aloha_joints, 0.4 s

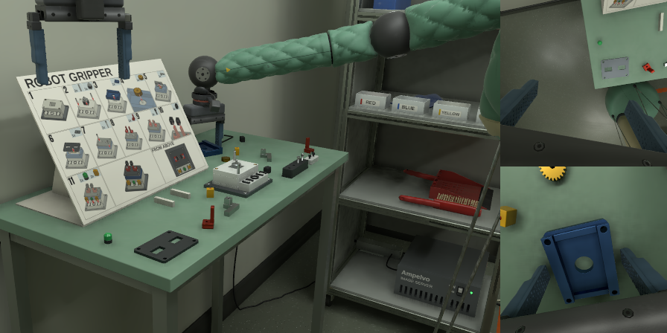R joints 71 0 -90 48 -105 77 -130, 930 147 816, 0 0 -100, 0 100 0, 90. L joints 29 108 -41 123 98 -72 21, 494 636 1108, 0 0 -100, 0 -100 0, 110. Torso joints 777. Base. Camera -243 906 1224, 74 -59 -32, -61 -79 4
[0.507, 1.890, -0.717, 2.139, 1.707, -1.263, 0.363, 1.00, 1.237, 0.001, -1.566, 0.843, -1.830, 1.343, -2.268, 0.82, 0.777, 0.000, 0.000, 0.000]

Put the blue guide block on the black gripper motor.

[0.507, 1.890, -0.717, 2.138, 1.707, -1.263, 0.362, 1.00, 1.237, -0.002, -1.567, 0.836, -1.829, 1.345, -2.272, 0.54, 0.777, 0.000, 0.000, 0.000]
